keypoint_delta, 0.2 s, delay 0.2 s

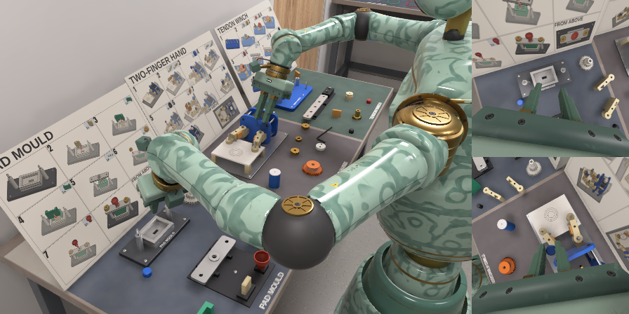R 76 617 1054, -30 90 -32, -72 0 70, 19. L -156 612 675, -23 90 38, 86 1 51, 34. Base. Camera 1539, 0 58 81, 100 0 0

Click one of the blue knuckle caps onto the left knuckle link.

R496523508488501513515500487 L485520433464495501480495480
